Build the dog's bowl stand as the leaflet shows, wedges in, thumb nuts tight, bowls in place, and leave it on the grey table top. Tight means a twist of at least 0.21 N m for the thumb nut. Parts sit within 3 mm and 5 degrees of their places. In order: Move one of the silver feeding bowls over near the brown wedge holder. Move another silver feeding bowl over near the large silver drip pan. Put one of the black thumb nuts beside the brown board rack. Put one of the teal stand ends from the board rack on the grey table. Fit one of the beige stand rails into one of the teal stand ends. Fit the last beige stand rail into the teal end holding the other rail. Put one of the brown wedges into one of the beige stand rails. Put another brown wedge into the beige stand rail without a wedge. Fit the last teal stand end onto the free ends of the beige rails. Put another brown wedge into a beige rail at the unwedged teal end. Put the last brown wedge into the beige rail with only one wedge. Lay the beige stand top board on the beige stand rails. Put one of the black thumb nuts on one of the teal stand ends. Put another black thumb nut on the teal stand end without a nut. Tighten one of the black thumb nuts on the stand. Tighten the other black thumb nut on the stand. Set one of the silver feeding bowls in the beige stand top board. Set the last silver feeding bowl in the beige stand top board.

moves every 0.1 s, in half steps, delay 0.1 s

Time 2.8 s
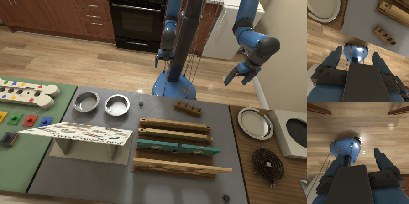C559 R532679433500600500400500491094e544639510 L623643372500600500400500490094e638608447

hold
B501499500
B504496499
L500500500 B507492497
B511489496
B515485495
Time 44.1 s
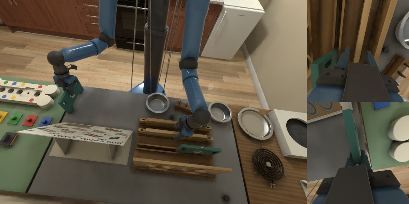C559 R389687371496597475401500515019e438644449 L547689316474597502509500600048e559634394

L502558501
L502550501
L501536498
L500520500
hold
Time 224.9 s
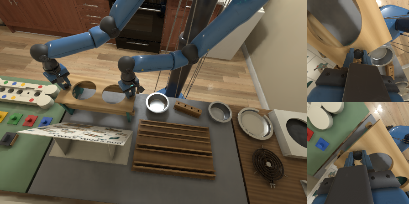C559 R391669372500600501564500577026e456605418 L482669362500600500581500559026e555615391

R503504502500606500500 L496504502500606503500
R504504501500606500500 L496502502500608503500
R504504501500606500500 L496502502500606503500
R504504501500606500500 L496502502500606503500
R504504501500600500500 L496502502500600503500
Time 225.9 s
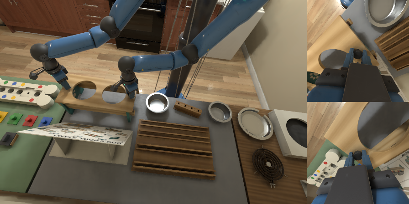C559 R391669372499600500575501434026e456605418 L482669363501600500557500418026e556615391

R506504499500500497510 L494502501499500502510
hold
hold
R504504501
hold
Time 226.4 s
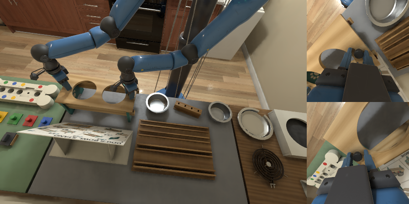C559 R392669372500600500575500434036e456605418 L481670363500600500557500418036e555615391

R500498500500492500500 L502500501500492500500
R500498500500454500500 L502500501500454500500
R499500502500414500500 L502500501500414500500
R500500503500398500500 L500500500500398500500
R499500502500396500500 L500500500500396500500
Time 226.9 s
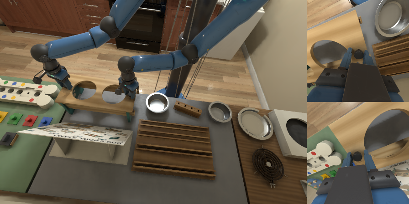C559 R391669372500600500596500473036e456605418 L481670363500600500587500450036e556615391

R500500500500394500500 L500498500500394500500
R500498500500394500500 L500498500502394501500
R502500501500394500500 L500498500500394500500
R502500501500394500500 L503500500500394500500
R500500500500394500500 L503500500500394500500
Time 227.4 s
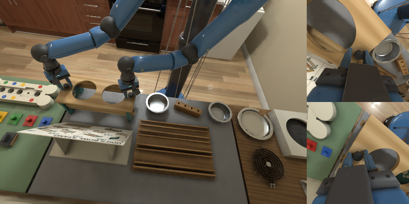C559 R391669372500600500574500567036e456605418 L481670363500600500588500547036e555615391

R500498500500394500500 L502500501500394500500
R500498500500396500500 L500498500500394500500
R502500501500396500500 L500500500500394500500
R500500500500394500500 L500500500500396500500
R501500498500394500500 L499500502500396500500
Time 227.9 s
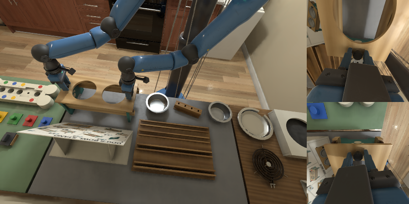C559 R391669372499600500482500598036e457606418 L481670362500600500506500600036e556615391

R501498498500394500500 L499498502500394500500
R500498500500394500500 L502498501500394500500
R500500500500394500500 L502500501502394501500
R499500502500396500500 L500500500502394501500
R500498500500396500500 L500500500500394500500
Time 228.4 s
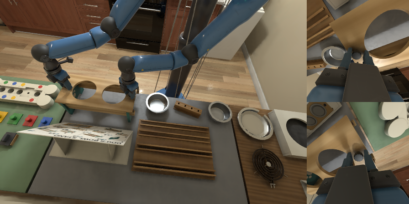C559 R391670372500600500407500537036e457606419 L481670363500600500419500558036e556615391

R500498500500394500500 L500498500500394500500
R502498501500394500500 L500498500500396500500
R502498501500394500500 L500500500500396500500
R502500501500394500500 L502500501500394500500
R500500500500394500500 L502498501500394500500
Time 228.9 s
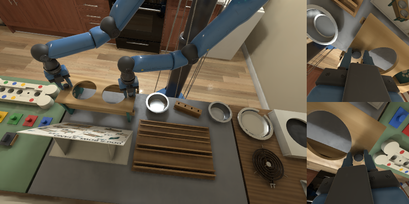C559 R392669372500600500420500440036e457605419 L481670363500600500408500462036e555615391

R500498500500396500500 L502498501500394500500
R501498498500402500500 L500498500500402500500
R501500498499438502500 L500500500500440500500
L500500500500480500500
R500500500500498500500
